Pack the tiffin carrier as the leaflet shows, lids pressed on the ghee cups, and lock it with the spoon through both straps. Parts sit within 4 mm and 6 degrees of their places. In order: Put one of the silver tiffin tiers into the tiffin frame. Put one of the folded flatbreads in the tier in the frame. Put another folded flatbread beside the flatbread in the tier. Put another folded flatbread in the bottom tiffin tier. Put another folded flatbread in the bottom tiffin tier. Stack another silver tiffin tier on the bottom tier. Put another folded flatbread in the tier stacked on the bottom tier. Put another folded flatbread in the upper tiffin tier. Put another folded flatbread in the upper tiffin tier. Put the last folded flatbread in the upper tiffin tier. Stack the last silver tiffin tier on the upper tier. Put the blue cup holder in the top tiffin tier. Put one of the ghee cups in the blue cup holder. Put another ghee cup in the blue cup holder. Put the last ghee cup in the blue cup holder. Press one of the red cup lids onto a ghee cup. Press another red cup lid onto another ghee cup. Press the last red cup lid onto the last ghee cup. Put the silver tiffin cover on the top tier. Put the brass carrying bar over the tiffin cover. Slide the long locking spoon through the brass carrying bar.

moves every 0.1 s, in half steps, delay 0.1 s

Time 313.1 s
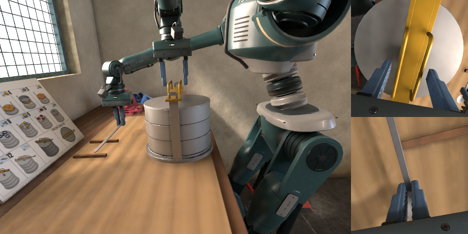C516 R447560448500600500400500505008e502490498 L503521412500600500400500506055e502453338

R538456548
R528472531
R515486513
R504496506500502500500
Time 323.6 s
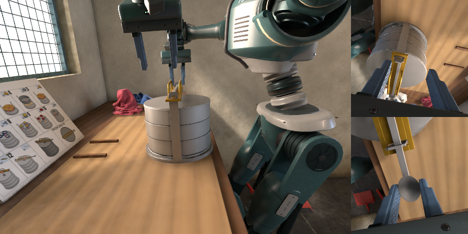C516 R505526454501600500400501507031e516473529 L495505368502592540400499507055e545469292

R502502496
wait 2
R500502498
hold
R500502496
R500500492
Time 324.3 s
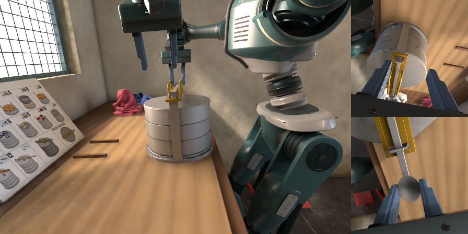C516 R505526454501600500400501506031e515473528 L495505368502592540400499507055e545469292

R499500488
R499500486
R499500484
R499500482
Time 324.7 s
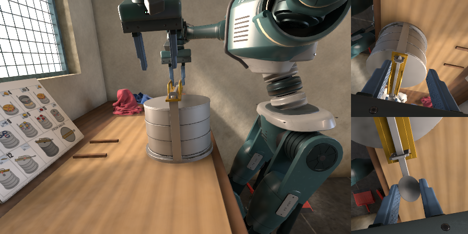C516 R505526451501600500400501506031e514472526 L495505368502592540400499507055e545469292

R499500486
R499500490
hold
R500500500500500500515
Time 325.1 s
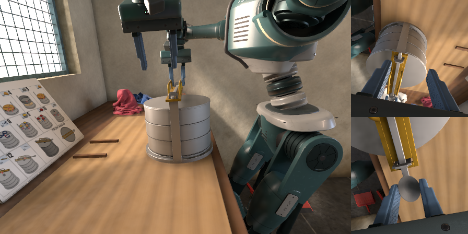C516 R505526448501600500400501506031e512472523 L495505368502592540400499507055e545469292

R500500500500500500512
hold
hold
hold
R500490500
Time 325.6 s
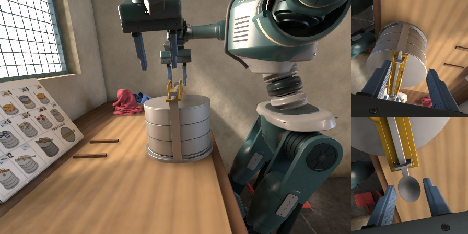C516 R505526448501600500400501506043e512472523 L495505368502592540400499507055e545469292

R500478502
R499462510
R499452526
R497448552
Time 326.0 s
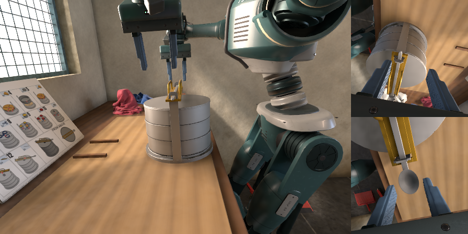C516 R505520450501600500400501506043e512470524 L495505368502592540400499507055e545469292

R496452578
R495456598
R495460606
R495462604
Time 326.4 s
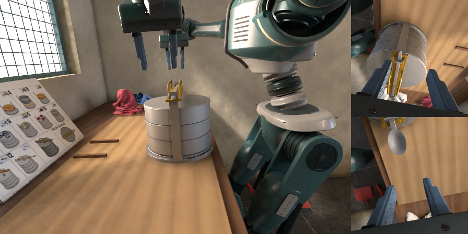C516 R504510467501600500400501506043e523467536 L495505368502592540400499507055e545469292

R493466596
R494474572e558494535
R496484546e537492520
R499492522e519498511
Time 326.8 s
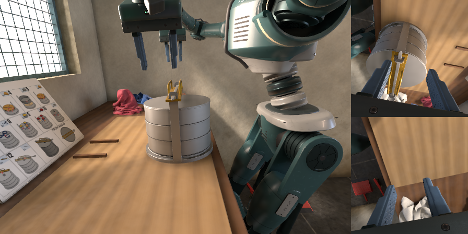C516 R503504485500600500400501506043e539467548 L495505368502592540400499507055e545469292

Re504504504
hold
hold
hold
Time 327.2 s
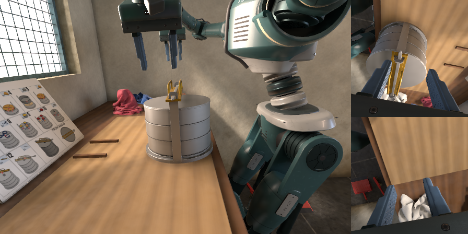C516 R503503487501600500400501506043e541467549 L495505368502592540400499507055e545469292

hold
hold
hold
hold
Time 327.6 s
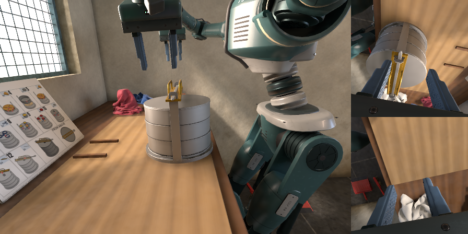C516 R503503487501600500400501506043e541467549 L495505368502592540400499507055e545469292

hold
hold
hold
hold
